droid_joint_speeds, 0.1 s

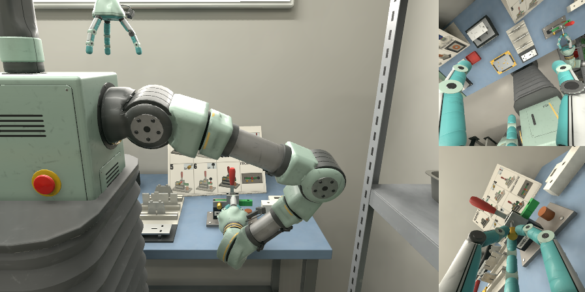R joints 15 72 -93 117 -49 -99 -15, 357 -389 96, 100 -2 -2, -2 0 -100, 12, tips 0 -13 147, 13 8 147, -12 7 146. L joints 140 1 -108 57 -88 133 -84, 453 -11 584, 0 0 -100, 0 -100 0, 142, tips 0 82 147, 71 -41 147, -71 -41 147. Torso joints 476. Base. Camera -512 -348 554, 96 0 -28, 0 -100 0

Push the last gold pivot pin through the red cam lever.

[-0.01, -0.05, 0.03, -0.07, -0.04, -0.03, 0.08, 1.00, 0.000, 0.000, 0.000, 0.000, 0.000, 0.000, 0.000, 0.000, 0.000, 0.00, 0.00, 0.00, 0.00, 0.00, 0.00, 0.00, 0.00, 0.000, 0.000, 0.000, 0.000, 0.000, 0.000, 0.000, 0.000, 0.000, 0.000, 0.000, 0.000, 0.00]
